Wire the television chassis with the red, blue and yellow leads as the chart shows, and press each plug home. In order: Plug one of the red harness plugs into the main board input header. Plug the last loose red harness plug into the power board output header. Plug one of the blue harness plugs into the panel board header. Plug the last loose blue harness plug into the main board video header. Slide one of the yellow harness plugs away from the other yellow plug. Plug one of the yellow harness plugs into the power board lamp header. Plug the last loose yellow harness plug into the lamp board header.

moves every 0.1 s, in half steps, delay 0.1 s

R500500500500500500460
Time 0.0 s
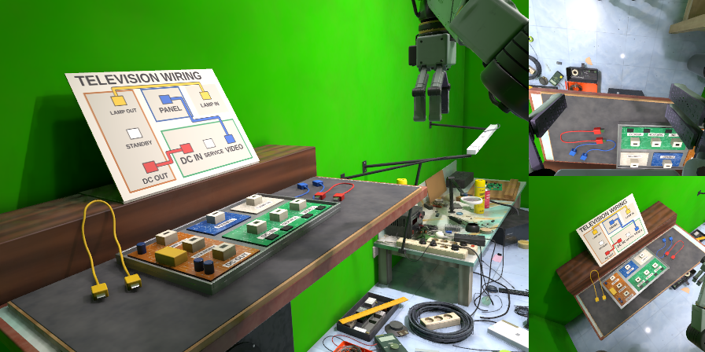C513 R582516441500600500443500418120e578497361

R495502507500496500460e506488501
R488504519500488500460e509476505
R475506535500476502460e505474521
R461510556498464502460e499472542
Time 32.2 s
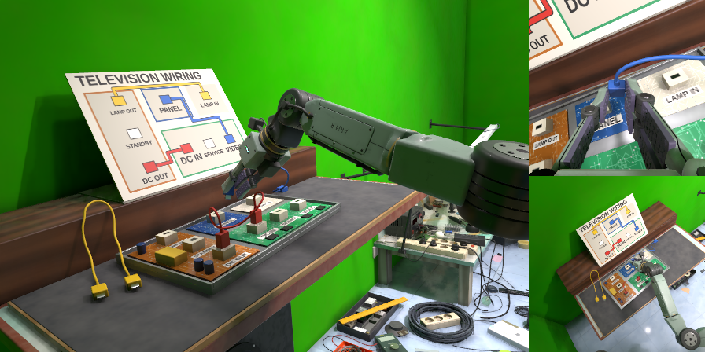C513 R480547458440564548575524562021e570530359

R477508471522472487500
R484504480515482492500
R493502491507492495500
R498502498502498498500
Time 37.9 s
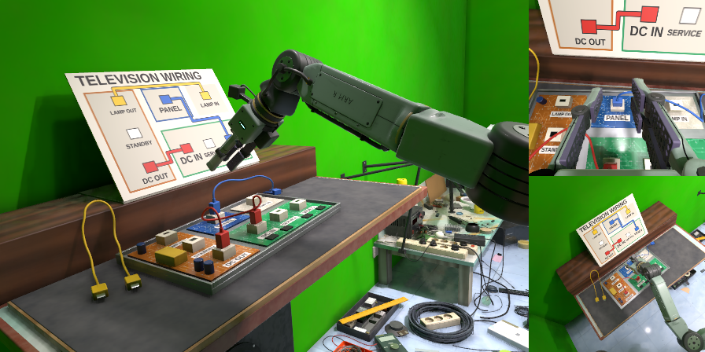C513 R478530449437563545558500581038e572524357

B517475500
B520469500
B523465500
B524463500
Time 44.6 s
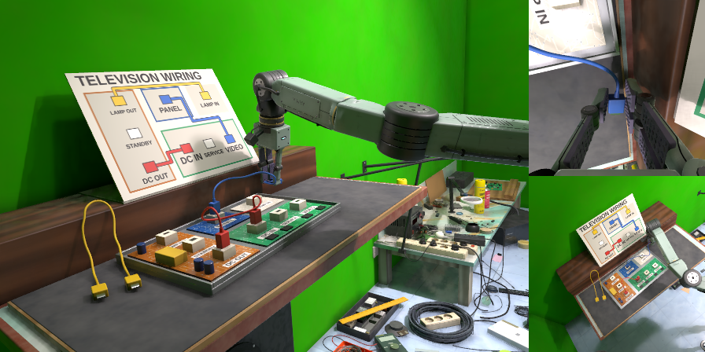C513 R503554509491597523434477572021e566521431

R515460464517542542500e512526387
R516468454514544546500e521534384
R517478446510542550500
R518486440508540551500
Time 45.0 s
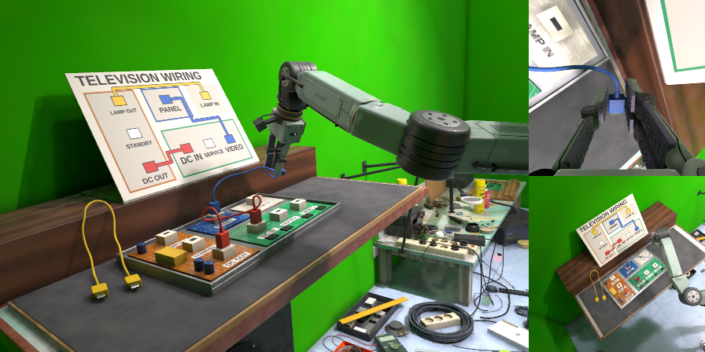C513 R506546502471587539470453583021e569525407

R520492436505538553500
R522496438503534555500
R522500438501532557500
R522502438497530558500
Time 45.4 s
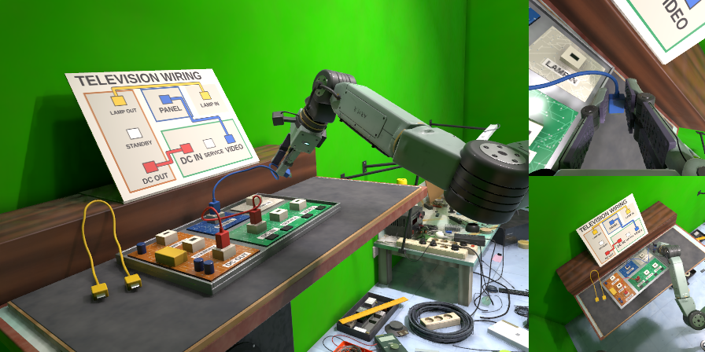C513 R510543488451569554515446583021e579536382

R520504436494526560500
R518506438494522562500
R518510440492520562500
R516512450491516557500
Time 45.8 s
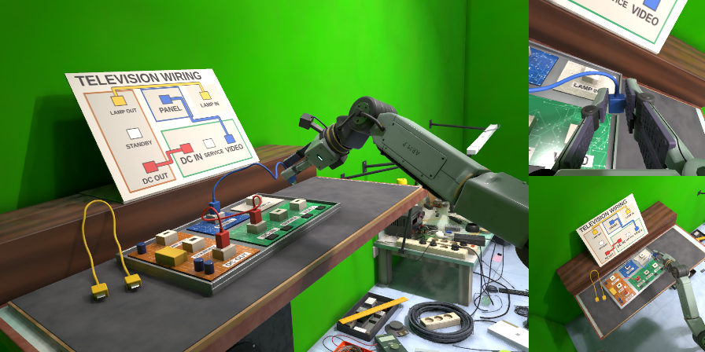C513 R514544475437545563552464578021e596552365

R515514460492510547500
R510514471496506534500
R506510483497504522500
R503506492497502510500
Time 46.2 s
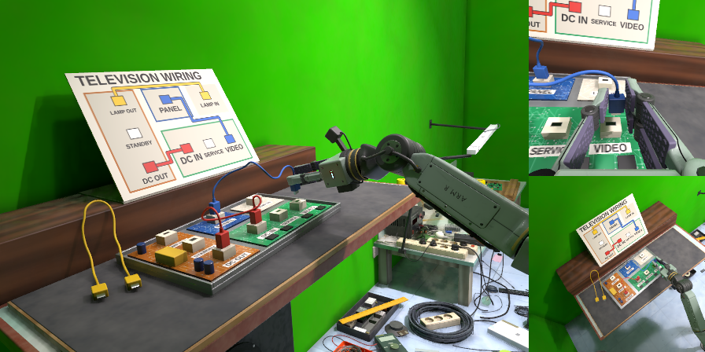C513 R518547466429524567567490574021e612566358

R500502498
R498502500500500500500
hold
R500500500
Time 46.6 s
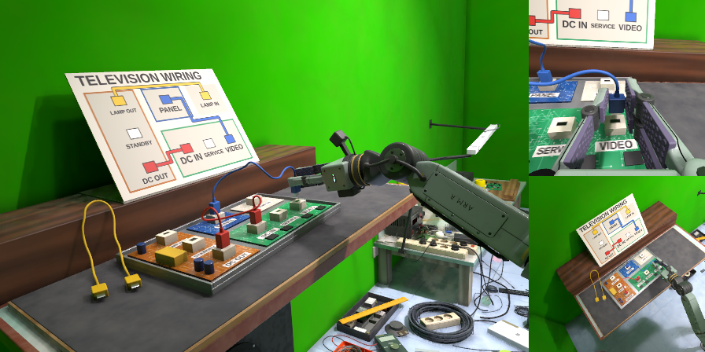C513 R518547465429522567568494573021e614567358

hold
R502502500
R502504500500498502500
R504506499501498504500
R504508497501498504500
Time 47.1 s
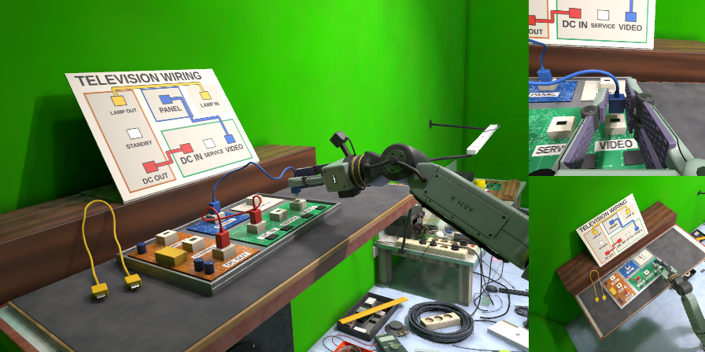C513 R518548465429521567567494574021e614568358

R502512496501498504500
R502516498
R500518498
R500520500
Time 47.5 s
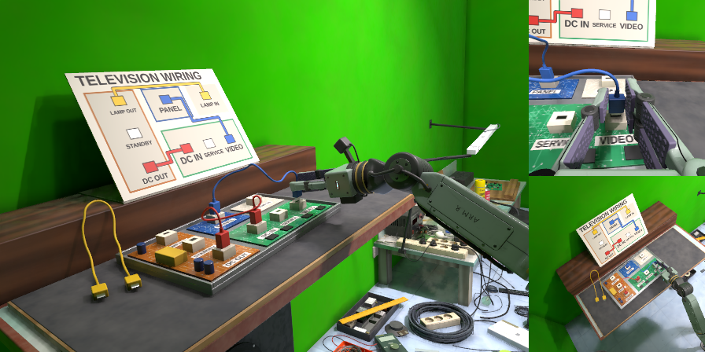C513 R519550464427518566566496575021e617573359

R500522500e506506499
R500524500e506502499
R498522500e504500499
hold
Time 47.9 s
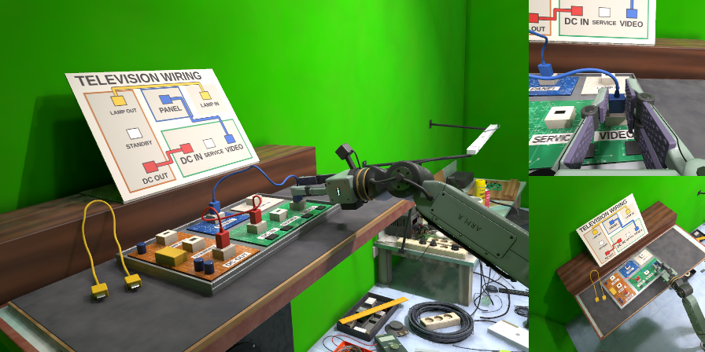C513 R519553464427516566567496575021e619576359

R498514500
R498508500
R498504500
R498500500
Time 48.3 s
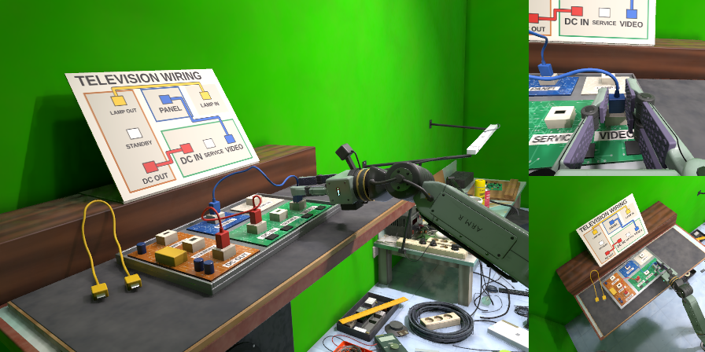C513 R519553464427517566567496574021e618575359

hold
R500500500
hold
hold
R500500500500500500517
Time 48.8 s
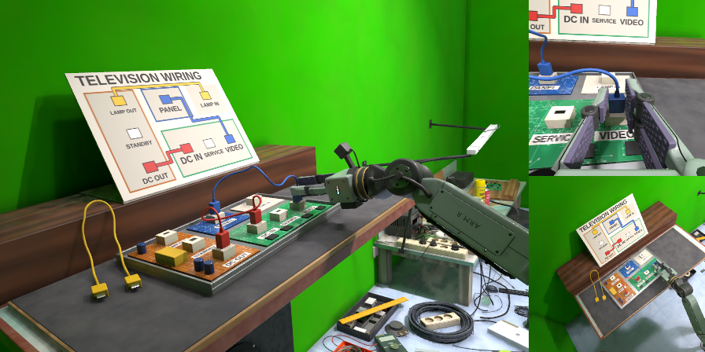C513 R519553464427518566567495575021e618574359

hold
hold
hold
hold
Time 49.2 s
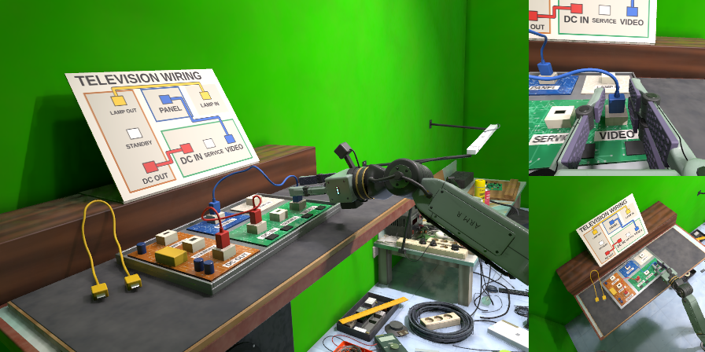C513 R519553464427518566567495575035e618574359

hold
R502498498
R505494495
R509486489
R516480484
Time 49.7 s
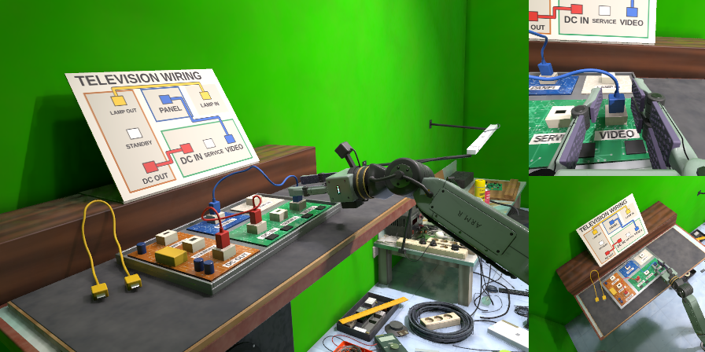C513 R519552463427518566567495575038e618574358

R523474479
R527468477
R525466477e523470477
R520472482e519472480
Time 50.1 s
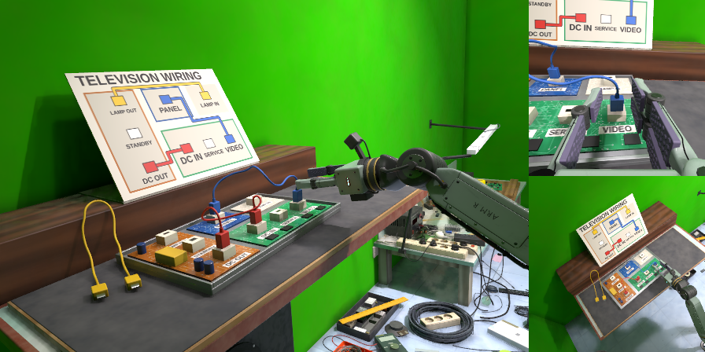C513 R524547459427518566566495575038e622570355

R513484490
R505494495
hold
hold
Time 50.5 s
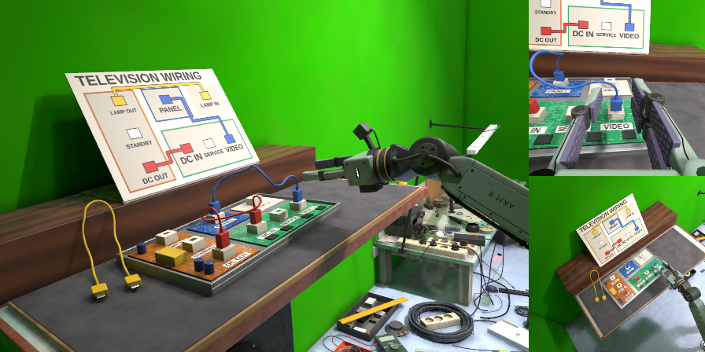C513 R527543456427518566566495575038e625566352

hold
R500482500
R502460500
R502440500
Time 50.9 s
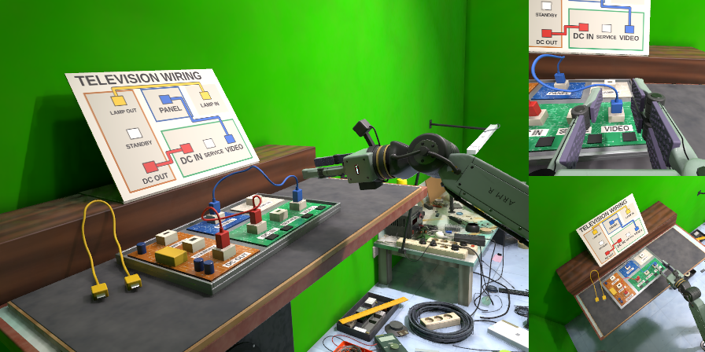C513 R527540456427518566567496574038e625565352

R500426498
R498416500e474432495
R500418500e478434495
R502436500e484448500
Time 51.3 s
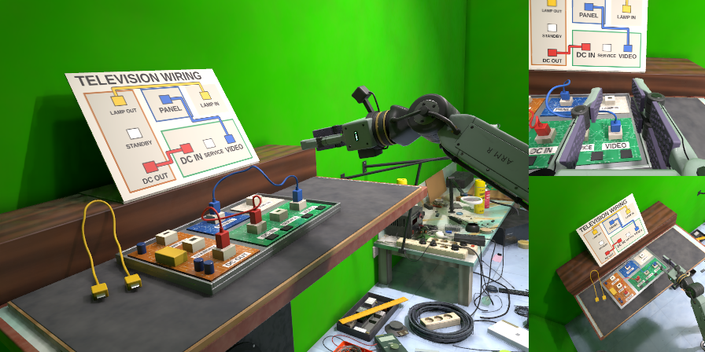C513 R527523456427519566566495575038e620554350

R500456500
R498476500
R500492500
hold
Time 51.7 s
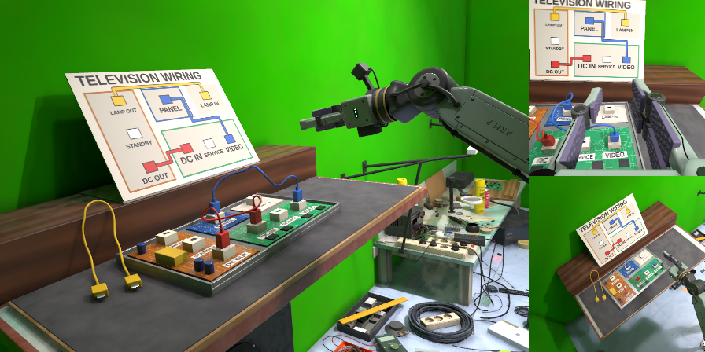C513 R527515456427519566567495575038e618546350

hold
hold
B502503500
B505509500
B509515500
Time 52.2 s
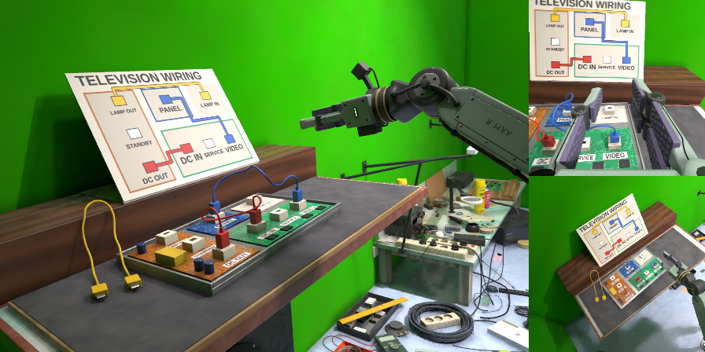C513 R527515456427518566567496575038e617546350

B513520500
R498500500 B516525499
B519530499
B522534500
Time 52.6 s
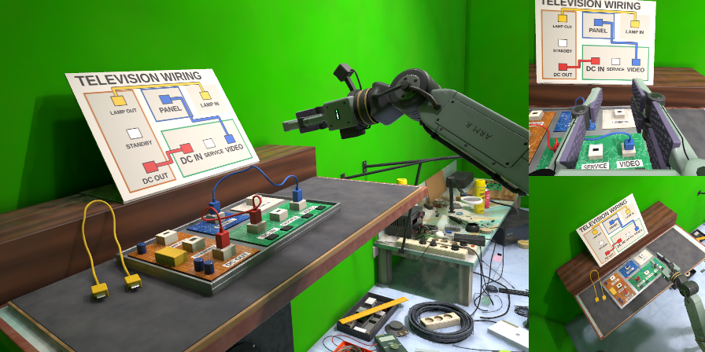C513 R516515452427518566567496574038e608546346

B524537500
B526539499
B527541499
B527542500
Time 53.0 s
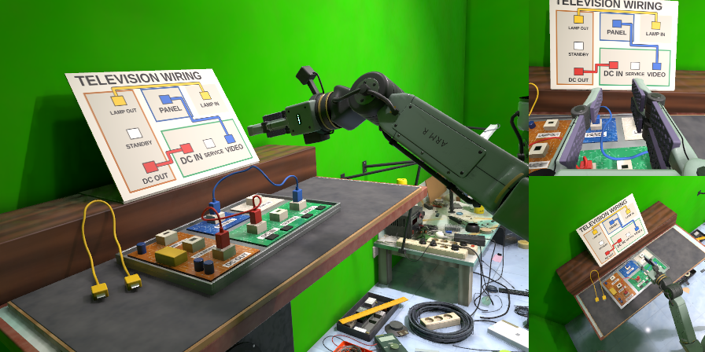C513 R498515445427518566567496574038e591546339

B526542500
B526540499
B525539499
B524537500
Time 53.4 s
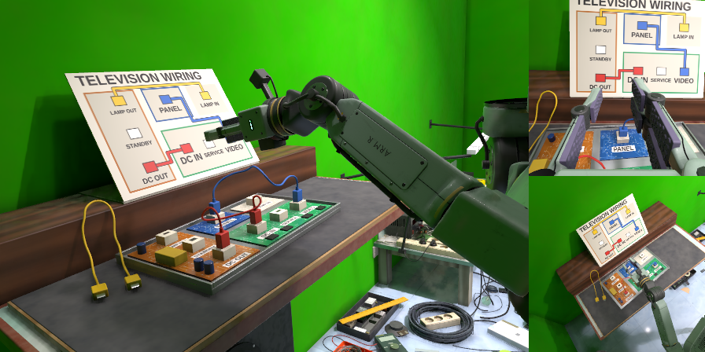C513 R479515437428518566567495574038e571546331

B522534500
B518528499
B515524499
B512519500
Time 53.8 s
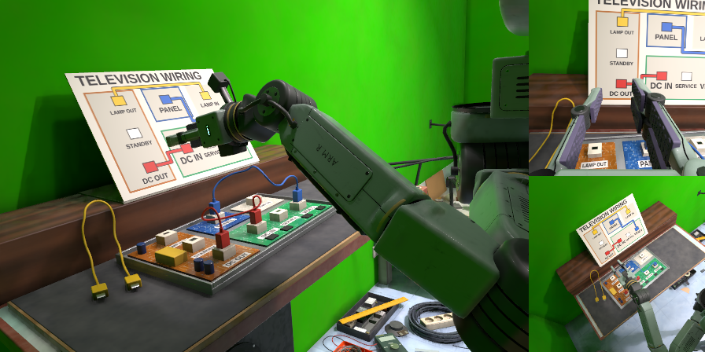C513 R463515431428518567567495574038e555546325

B509514500
B505508500
hold
hold
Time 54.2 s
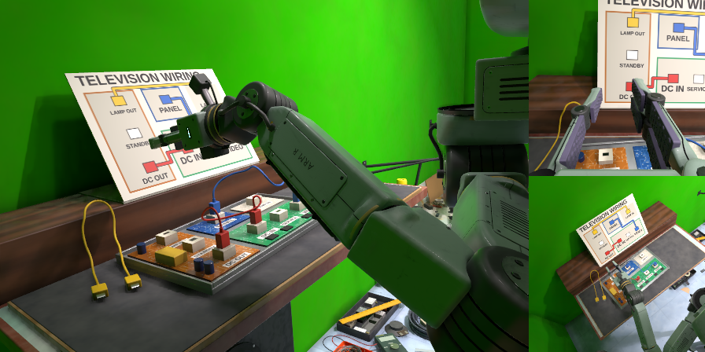C513 R457515429428518567567495574038e547546322

hold
hold
hold
hold
R497504492494500497500
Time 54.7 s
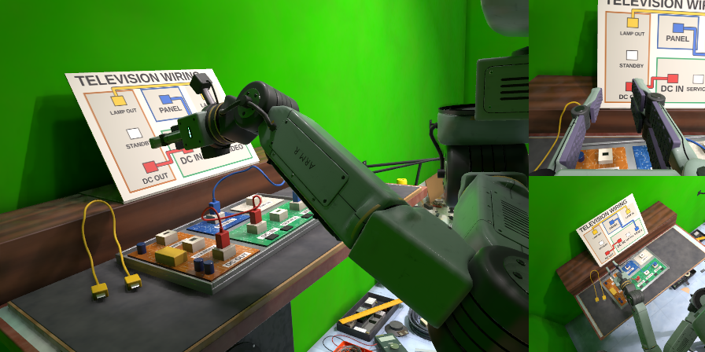C513 R458515429428518567567495574038e548546322

R494508481487500492500
R490512465476500485500
R486516450467502478500
R478518435457504470500
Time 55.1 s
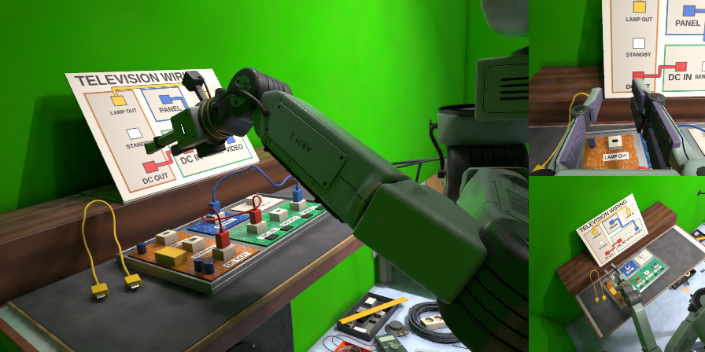C513 R456517423430533563567500574038e549539321

R475518426452504466500
R479520429450506465500
R479526429450506463500
R480538435450508463500
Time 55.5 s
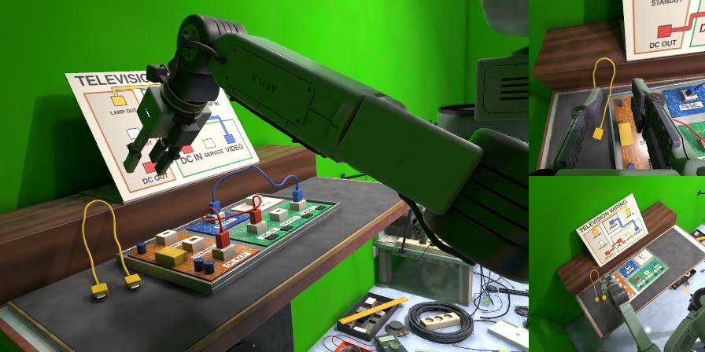C513 R451522408445568548571509570038e547521323

R479548441450510461500
R481560455452510462500
R484568466454510462500
R487576474455510460500
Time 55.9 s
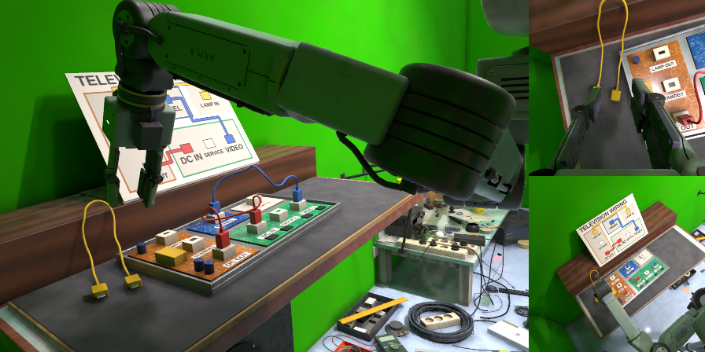C513 R447533397471593523579510560038e537507333

R490580483455510460500
R491574489458510462500
R495566493466508467500
R496550499477506477500
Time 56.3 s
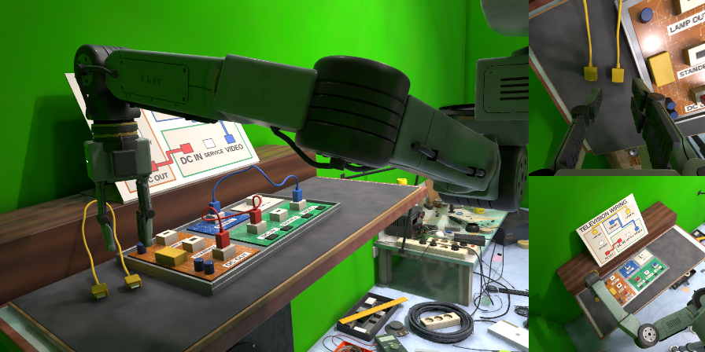C513 R445548393500600495586503551038e523503347

R498534500484504486500
R500516500
hold
R500502500500500500500
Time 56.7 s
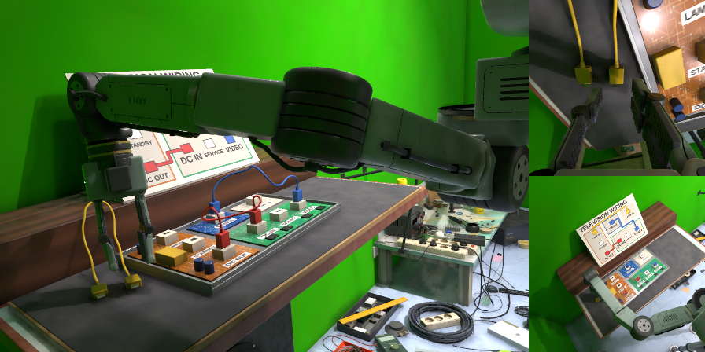C513 R445554393509599485587500549038e516505355

hold
hold
R500510498
R500520498498500500500
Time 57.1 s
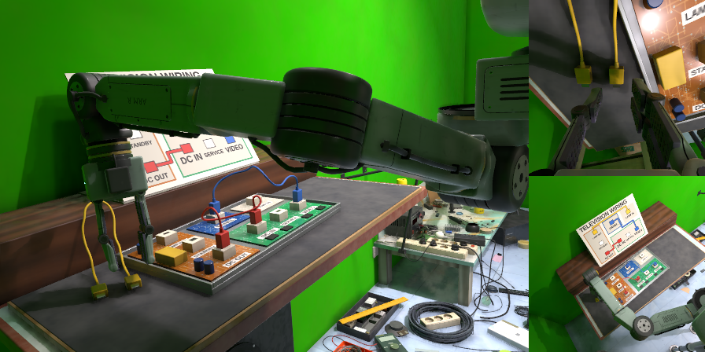C513 R445554393509599485587500549038e516505355

R501530496
R501536496
R501532496
R502522496
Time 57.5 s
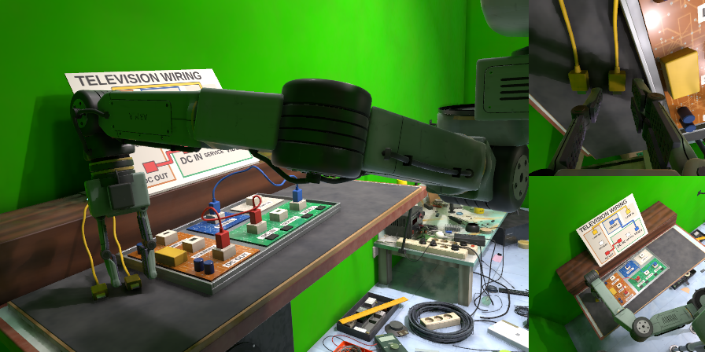C513 R445561392509598484587500549038e516508353

R502514498
hold
R500504500
R500504500500500500462
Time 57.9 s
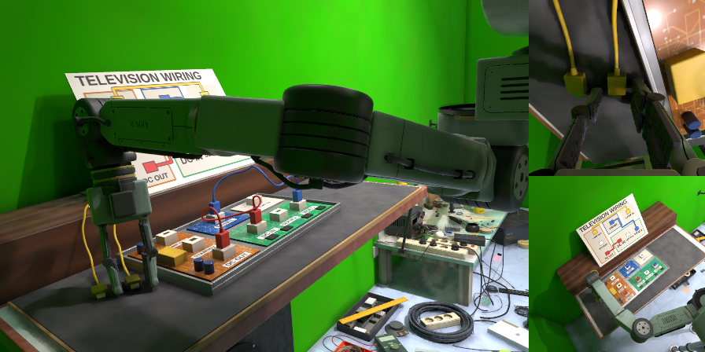C513 R445563392509598484587500549038e516509352

hold
hold
hold
hold
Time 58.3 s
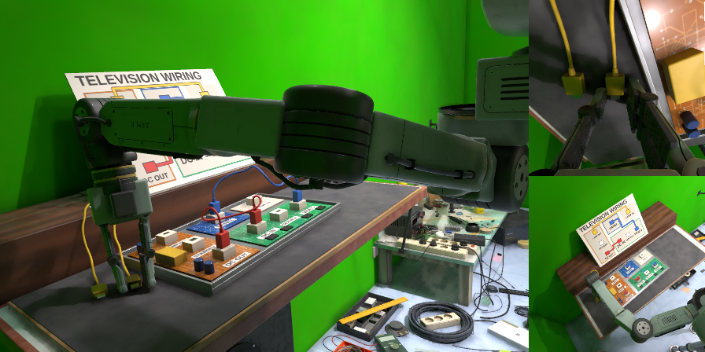C513 R446563392509598485587499548023e516509352

hold
hold
hold
R496502498
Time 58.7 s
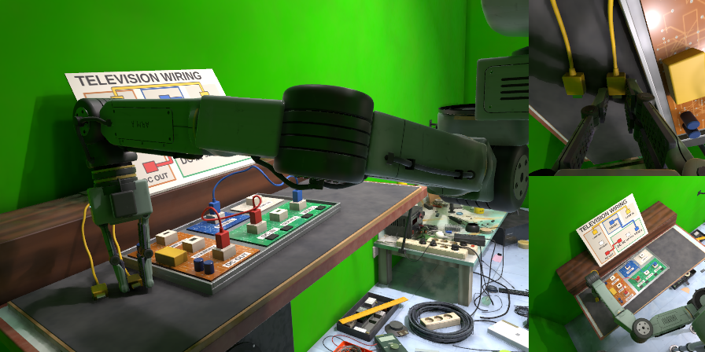C513 R446563392509598484587500549021e516509352

R498500498
R498496500
R498494500
R500494500
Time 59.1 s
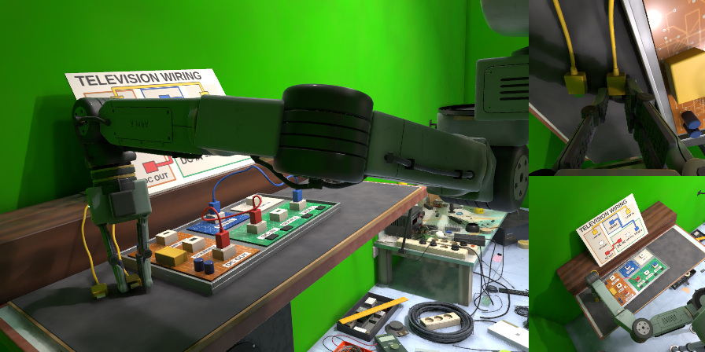C513 R445563392509598484587500549021e516509352

hold
hold
hold
R503496492
R508492481500502500500
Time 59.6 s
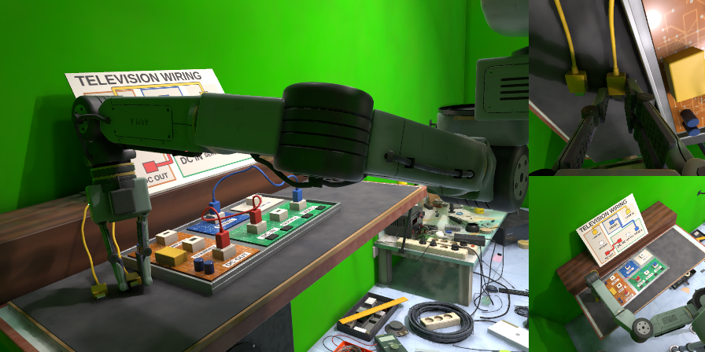C513 R446562392509598484587500549021e516509353

R516490468
R524490457498502500500
R528492451498502500500
R531494449500504500500
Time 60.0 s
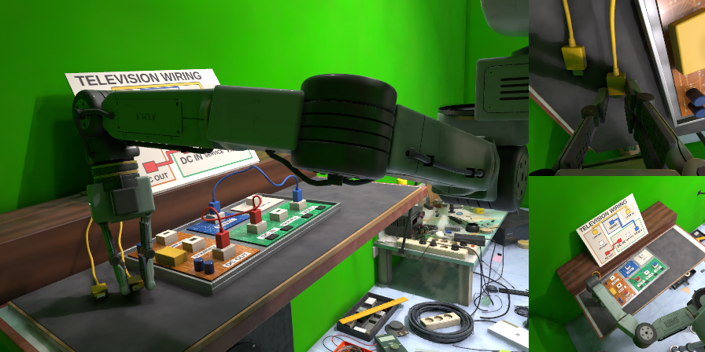C513 R450560384508598483588501547021e520507348

R529496449
R529500447498502500500
R526504451498502500500
R526506455498502500500
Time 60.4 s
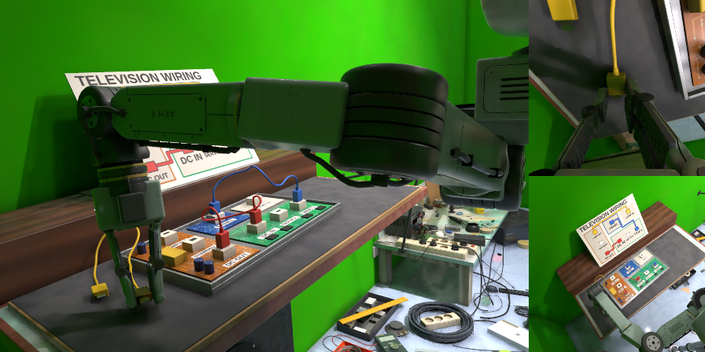C513 R456560373507598483589501545021e529506340

R520510466
R511514479500502500500
R503512492
R500508498500500500517
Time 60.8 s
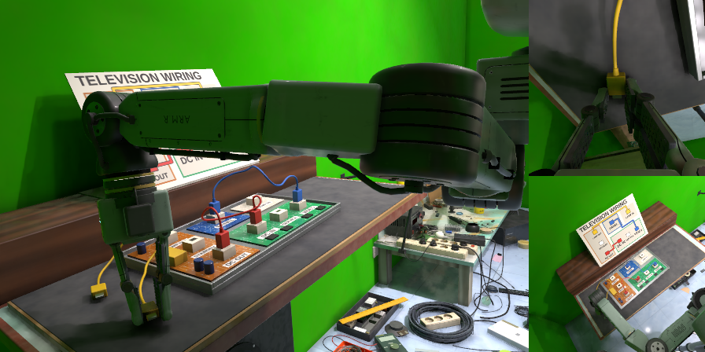C513 R459562366507598482590502544021e535507335

R500504500
hold
hold
hold
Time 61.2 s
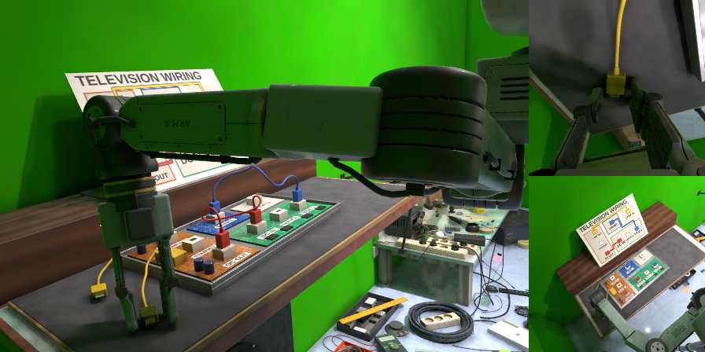C513 R459563366507598482590502544038e535507334

hold
R500498500
R500490502
R500480502
R500468502
